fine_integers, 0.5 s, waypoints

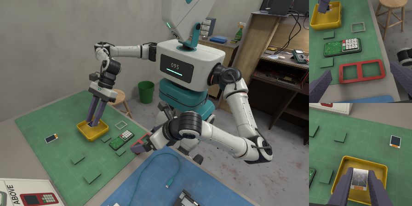R 569 -114 60, 59 9 -80, 15 -99 0, 33. L 454 117 47, 5 -64 -76, -100 -7 0, 128. Base. Camera 726 409 538, -58 -54 -61, -70 71 4
56905,-11444,5997,-29294,-2204,-9699,3257,45405,11728,4747,18900,-17541,6885,12800,0,0,0

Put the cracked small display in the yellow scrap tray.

56973,-11820,4686,-29332,-2184,-9697,2258,45396,11743,4771,18905,-17547,6880,12800,-11,3,1
